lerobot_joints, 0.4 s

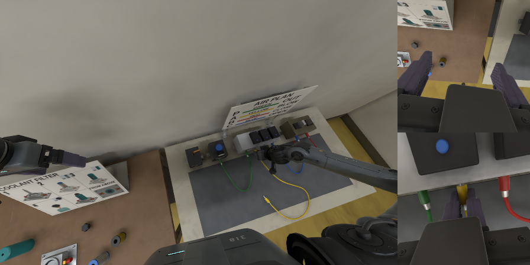R joints 18 79 -66 113 -31 -31 97, 321 -396 56, 27 2 -96, 9 -100 0, 13. L joints -2 129 20 133 -71 39 147, 330 348 490, 0 0 -100, 0 -100 0, 94. Torso joints 602. Base. Head -11 69. Camera 215 -10 857, 36 -7 -93, -19 -98 0
{"right_j1.pos": 17.7, "right_j2.pos": 78.5, "right_j3.pos": -65.9, "right_j4.pos": 113.4, "right_j5.pos": -30.5, "right_j6.pos": -30.9, "right_j7.pos": 97.1, "right_grip.pos": 14, "left_j1.pos": -1.6, "left_j2.pos": 129.3, "left_j3.pos": 19.6, "left_j4.pos": 132.9, "left_j5.pos": -70.6, "left_j6.pos": 38.5, "left_j7.pos": 147.4, "left_grip.pos": 100, "t1.pos": 602.5, "forward.pos": 0.0, "left.pos": 0.0, "turn_left.pos": 0.0, "pan.pos": -10.8, "tilt.pos": 68.8}

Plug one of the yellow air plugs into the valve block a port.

{"right_j1.pos": 19.0, "right_j2.pos": 77.0, "right_j3.pos": -65.0, "right_j4.pos": 111.9, "right_j5.pos": -32.6, "right_j6.pos": -30.7, "right_j7.pos": 97.5, "right_grip.pos": 1, "left_j1.pos": -1.7, "left_j2.pos": 129.4, "left_j3.pos": 19.7, "left_j4.pos": 132.7, "left_j5.pos": -70.5, "left_j6.pos": 38.5, "left_j7.pos": 147.3, "left_grip.pos": 100, "t1.pos": 602.3, "forward.pos": 0.0, "left.pos": 0.0, "turn_left.pos": 0.0, "pan.pos": -10.8, "tilt.pos": 68.8}
